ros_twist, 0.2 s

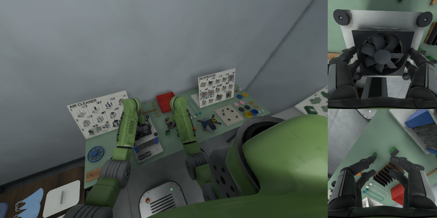R 454 -245 169, 0 0 -100, 69 72 0, 35, tips 18 -26 147, 18 25 146, -18 25 146, -18 -25 146. L 520 -10 182, 1 -1 -100, 9 -100 1, 113, tips 18 65 148, 18 -64 147, -18 -64 147, -18 65 147. Base. Head -21 52. Camera 105 -28 886, 58 -22 -79, -35 -94 0

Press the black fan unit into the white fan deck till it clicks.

right_twist: {linear: {x: -0.002, y: 0.000, z: 0.001}, angular: {x: 0.00, y: 0.00, z: 0.00}}
right_gripper: {position: 0.035}
right_thumb: {thumb_x: 0.000, thumb_y: 0.000, thumb_z: 0.000}
right_index: {index_x: 0.000, index_y: 0.000, index_z: 0.000}
right_middle: {middle_x: 0.000, middle_y: 0.000, middle_z: 0.000}
right_ring: {ring_x: 0.000, ring_y: 0.000, ring_z: 0.000}
left_twist: {linear: {x: 0.000, y: 0.000, z: 0.000}, angular: {x: 0.00, y: 0.00, z: 0.00}}
left_gripper: {position: 0.098}
left_thumb: {thumb_x: -0.001, thumb_y: 0.185, thumb_z: -0.010}
left_index: {index_x: 0.000, index_y: -0.285, index_z: 0.027}
left_middle: {middle_x: 0.000, middle_y: -0.290, middle_z: 0.032}
left_ring: {ring_x: 0.000, ring_y: 0.305, ring_z: 0.030}
cmd_vel: {linear: {x: 0.000, y: 0.000}, angular: {z: 0.00}}
head: {pan: 0.00, tilt: 0.00}
